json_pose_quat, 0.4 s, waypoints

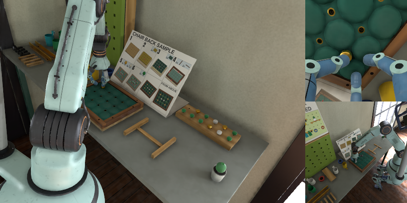R 418 262 59, 0 0 -100, 22 98 0, 27, tips 0 -21 145, 18 11 146, -19 11 146. Base. Camera -320 -393 678, 73 35 -59, 50 -86 12
{"arm": {"position": [0.418, 0.262, 0.059], "rotation": [0.002, 0.109, 0.994, -0.002], "gripper": 0.027, "thumb": [0.000, -0.021, 0.145], "index": [0.018, 0.011, 0.146], "middle": [-0.019, 0.011, 0.146]}, "base": [0.000, 0.000, 0.000]}

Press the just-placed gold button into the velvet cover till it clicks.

{"arm": {"position": [0.415, 0.239, 0.090], "rotation": [0.000, 0.118, 0.993, -0.002], "gripper": 0.028, "thumb": [0.000, -0.024, 0.147]}}
